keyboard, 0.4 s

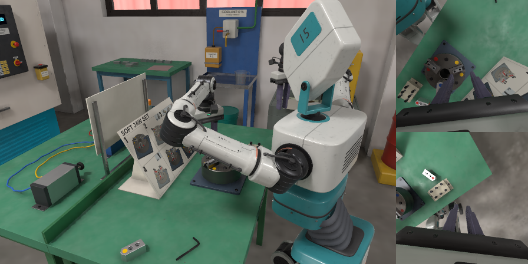R 385 470 1270, 0 100 0, 90 0 43, 24. L 22 538 995, 0 100 1, -89 0 -45, 52. Base. Camera 697, -1 42 91, 100 2 0

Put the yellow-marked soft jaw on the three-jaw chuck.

L> a50 f4 s80 q22
